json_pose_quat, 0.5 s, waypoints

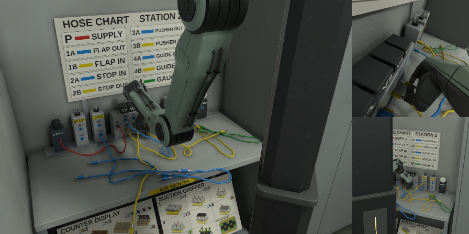R 456 -456 39, 36 -3 -93, -69 -68 -25, 0, tips 23 43 128, 25 68 130, 8 55 75, -13 53 66. Base. Camera -57 642 733, 28 -84 -46, -95 -32 0
{"arm": {"position": [0.456, -0.456, 0.039], "rotation": [0.059, -0.899, 0.396, -0.176], "gripper": 0.000, "thumb": [0.023, 0.043, 0.128], "index": [0.025, 0.068, 0.130], "middle": [0.008, 0.055, 0.075], "ring": [-0.013, 0.053, 0.066]}, "base": [0.000, 0.000, 0.000]}

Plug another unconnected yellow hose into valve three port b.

{"arm": {"position": [0.469, -0.468, 0.039], "thumb": [0.025, 0.052, 0.124], "index": [0.027, 0.058, 0.124], "ring": [-0.014, 0.052, 0.066]}}
